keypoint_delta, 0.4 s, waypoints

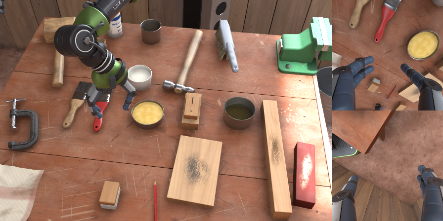R -563 821 1225, -2 100 -1, -82 -3 -57, 126, tips 0 -75 146, 12 74 147, -12 74 147. L -151 768 649, -5 99 -13, 95 8 31, 59, tips 0 38 145, 12 -38 146, -12 -38 146. Camera 1765, -1 77 64, 100 1 0

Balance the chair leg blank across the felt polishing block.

R489501509500500499499499501 L602475453509498479495499495t500503500i500499500m500499500
